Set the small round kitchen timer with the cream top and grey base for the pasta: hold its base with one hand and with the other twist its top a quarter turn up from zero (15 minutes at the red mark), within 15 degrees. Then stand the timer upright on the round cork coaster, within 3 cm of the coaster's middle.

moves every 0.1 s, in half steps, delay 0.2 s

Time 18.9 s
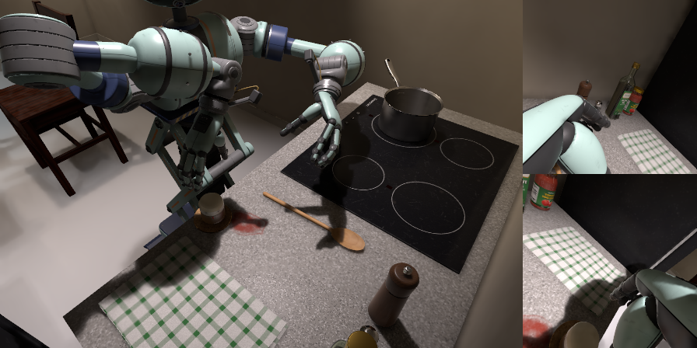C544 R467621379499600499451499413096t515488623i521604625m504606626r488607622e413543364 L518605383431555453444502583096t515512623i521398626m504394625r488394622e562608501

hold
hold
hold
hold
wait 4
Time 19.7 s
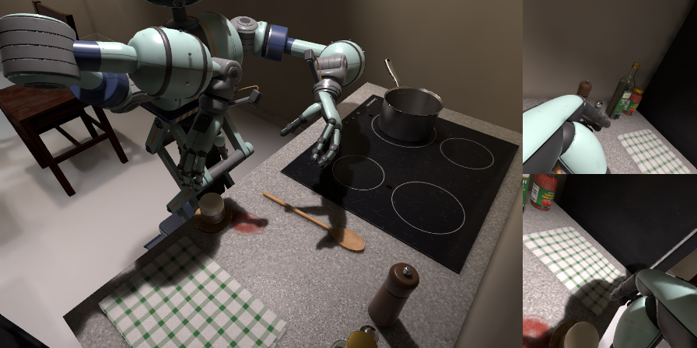C544 R467621379499600499451499413096t515488623i521604625m504606626r488607622e413543364 L518605383431555453444502583096t515512623i521398626m504394625r488394622e562608501

hold
hold
hold
hold
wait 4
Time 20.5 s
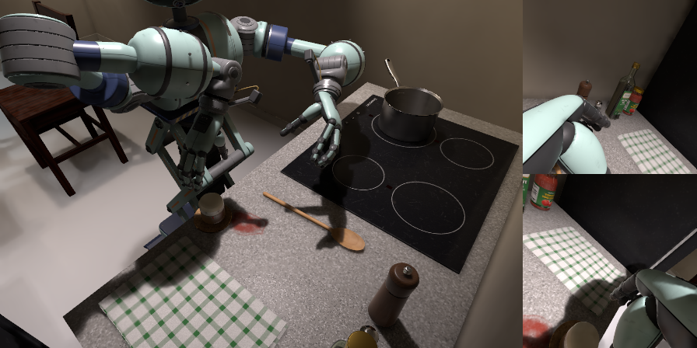C544 R467621379499600499451499413096t515488623i521604625m504606626r488607622e413543364 L518605383431555453444502583096t515512623i521398626m504394625r488394622e562608501

hold
hold
hold
hold
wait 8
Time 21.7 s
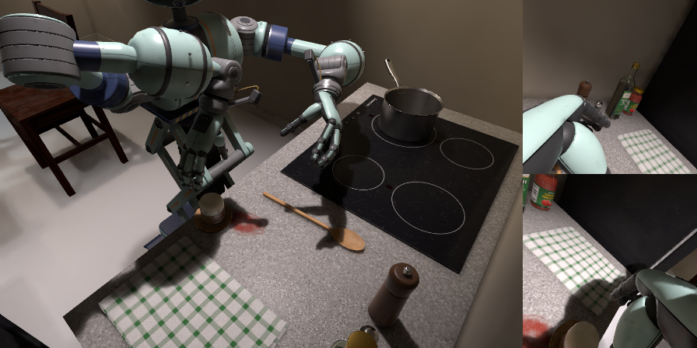C544 R467621379499600499451499413096t515488623i521604625m504606626r488607622e413543364 L518605383431555453444502583096t515512623i521398626m504394625r488394622e562608501

hold
hold
hold
hold
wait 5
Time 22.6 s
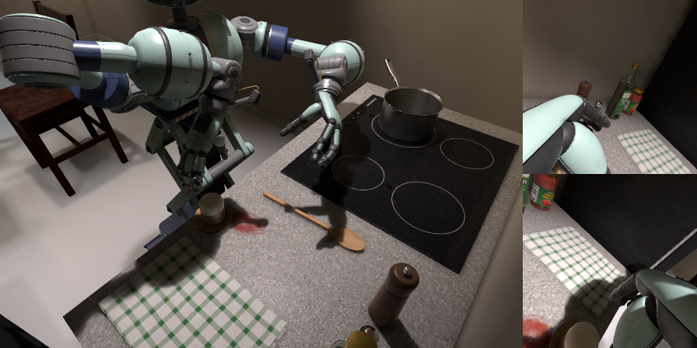C544 R467621379499600499451499413096t515488623i521604625m504606626r488607622e413543364 L518605383431555453444502583096t515512623i521398626m504394625r488394622e562608501

hold
hold
hold
hold
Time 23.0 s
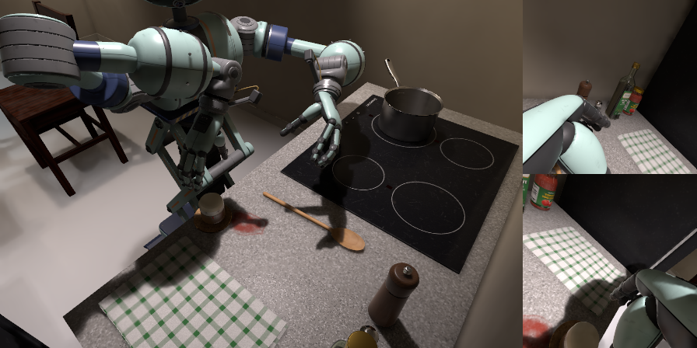C544 R467621379499600499451499413096t515488623i521604625m504606626r488607622e413543364 L518605383431555453444502583096t515512623i521398626m504394625r488394622e562608501

hold
hold
hold
hold
